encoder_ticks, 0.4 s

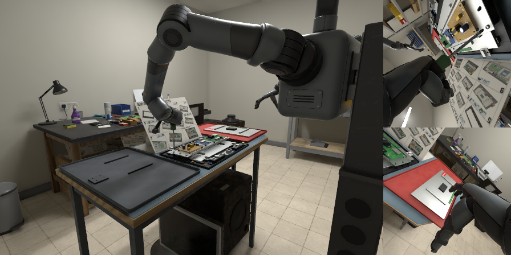R joints 80 120 -103 114 109 -29 -13, 469 -515 183, 0 0 -100, 98 21 0, 96, tips 17 -26 116, 31 121 114, 6 122 115, -20 122 111. L joints 97 67 -127 87 -128 -37 132, 654 169 181, 92 -32 -20, 37 90 25, 0, tips 23 -35 94, 25 -43 67, 6 -39 65, -13 -35 58. Torso joints 728. Base. Camera -164 804 370, 70 -68 -22, -70 -72 -1
2958,3412,875,3348,3290,1719,1904,96,17,-26,116,31,121,114,6,122,115,-20,122,111,3156,2810,598,3034,588,1628,3553,0,23,-35,94,25,-43,67,6,-39,65,-13,-35,58,728,0,0,2048

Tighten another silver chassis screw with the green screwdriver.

2958,3413,877,3350,3289,1718,1906,96,16,-30,114,30,121,114,6,122,115,-20,122,111,3034,2903,751,3132,834,1817,3290,0,23,-36,94,25,-45,64,6,-41,60,-13,-37,57,727,0,0,2048
